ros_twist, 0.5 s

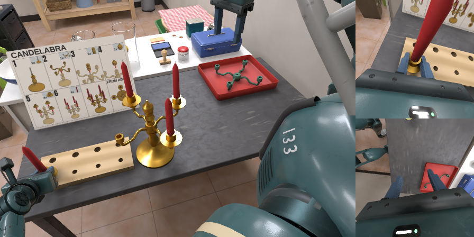R 442 -245 352, 0 0 -100, 99 -12 0, 65. L 636 342 60, 73 -37 -58, -45 -89 0, 27. Base. Camera 91 284 635, 52 -48 -71, -70 -72 -3

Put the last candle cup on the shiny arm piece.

right_twist: {linear: {x: 0.000, y: 0.000, z: 0.000}, angular: {x: 0.00, y: 0.00, z: 0.00}}
right_gripper: {position: 0.065}
left_twist: {linear: {x: 0.000, y: 0.000, z: 0.013}, angular: {x: 0.00, y: 0.00, z: 0.00}}
left_gripper: {position: 0.000}
cmd_vel: {linear: {x: 0.000, y: 0.000}, angular: {z: 0.000}}
